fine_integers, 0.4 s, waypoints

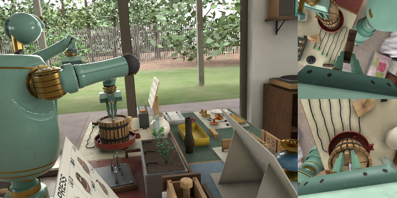R 466 -51 953, 0 0 -100, 84 -55 0, 22. L 418 193 1138, -18 -29 -94, -85 53 0, 21. Base. Camera -366 -1143 1332, 70 68 -22, 69 -72 -7
46648,-5074,95324,-27623,-14922,17,2163,41797,19319,113840,13774,-24707,2454,2107,0,0,0

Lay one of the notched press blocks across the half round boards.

46745,-4931,102540,-27729,-14933,1,2163,41846,18784,113889,13791,-24712,2451,49,-2,-32,3
